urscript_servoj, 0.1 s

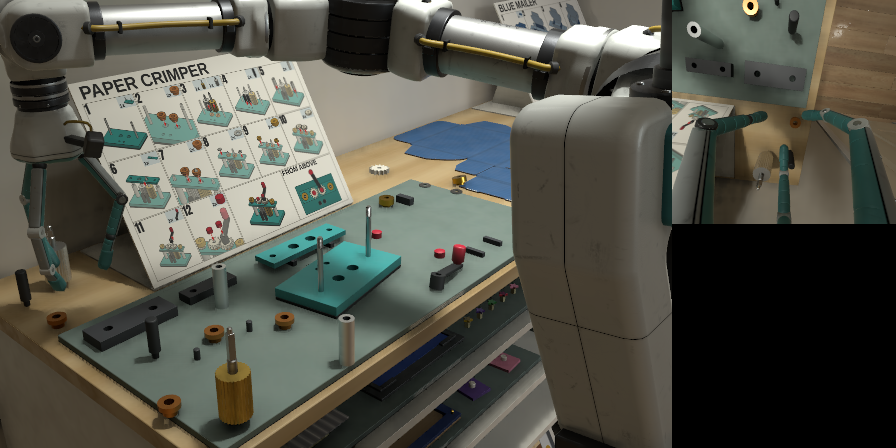R joints 104 -7 -91 62 97 -92 0, 649 175 78, -1 0 -100, 35 94 -1, 61, tips 0 -35 200, 33 19 200, -33 19 200. Torso joints 254. Base. Camera -143 523 485, 64 -66 -40, -72 -69 -1
servoj([1.8205, -0.1258, -1.5874, 1.0886, 1.7012, -1.6084, 0.0018])
rq_move(166)
set_thumb([0.000, -0.035, 0.200])
set_index([0.033, 0.019, 0.200])
set_middle([-0.033, 0.019, 0.200])
set_torso([0.254])
set_base([0.000, 0.000, 0.0000])

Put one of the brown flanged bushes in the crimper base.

servoj([1.7755, -0.2184, -1.6046, 0.9444, 1.6579, -1.5744, -0.0183])
rq_move(193)
set_thumb([0.000, -0.028, 0.200])
set_index([0.025, 0.015, 0.200])
set_middle([-0.025, 0.015, 0.200])
set_base([0.000, 0.000, 0.0001])
